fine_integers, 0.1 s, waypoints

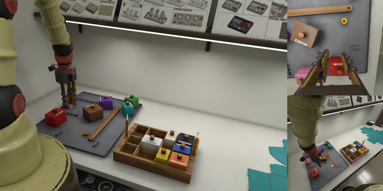R 399 376 993, 0 -1 -100, -91 -42 0, 34. Base. Camera -55 -549 1545, 65 61 -45, 71 -70 6
39935,37633,99258,26391,-16945,112,3435,0,0,0

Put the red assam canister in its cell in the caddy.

37268,41896,99168,26368,-17089,11,3435,5,-4,0
